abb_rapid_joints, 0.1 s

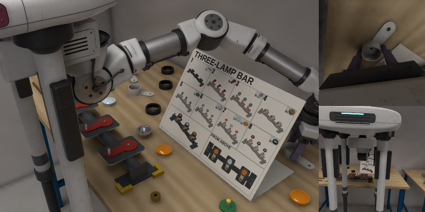R joints 6 104 128 64 56 76 -12, 757 -303 21, -14 14 -98, -72 -70 0, 56. Torso joints 683. Base. Camera -60 -711 711, 50 68 -54, 80 -60 -1
MoveAbsJ [6.3,103.9,127.6,64.5,55.8,75.8,-12.1], vmax, fine, tool0;
g_MoveTo 56.4;
Set_torso [682.7];
Set_base [0.0,0.0,0.0];

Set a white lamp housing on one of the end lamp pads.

g_MoveTo 41.0;
Set_base [-0.2,0.2,0.0];
